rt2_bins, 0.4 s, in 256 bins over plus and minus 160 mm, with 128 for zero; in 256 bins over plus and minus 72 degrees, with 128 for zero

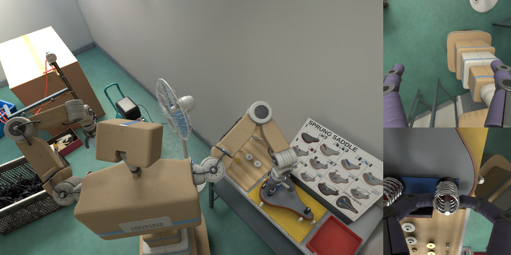R 25 -579 97, 0 0 -100, -55 84 0, 30, tips 0 -25 130, 0 22 130. L 331 238 264, 0 0 -100, 0 -100 0, 126, tips 0 75 146, 0 -74 147. Base. Camera -414 -197 1203, 63 -3 -77, -13 -99 -7

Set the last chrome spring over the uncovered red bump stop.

0 128 128 124 128 128 128 224 128 128 128 128 128 128 128 128 128 128 128 128 0 128 128 128 128 128 128 128 128 128
